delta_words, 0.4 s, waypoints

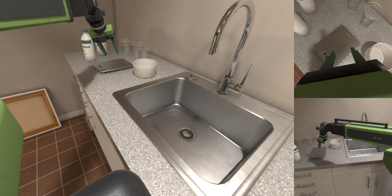R -200 212 784, 16 87 47, 98 -20 5, 60. Camera 1235, 2 56 83, 100 -3 0

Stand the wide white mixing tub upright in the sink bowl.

R right 137 down 1 near 21 tipaway 3 cw 19 tipleft 4
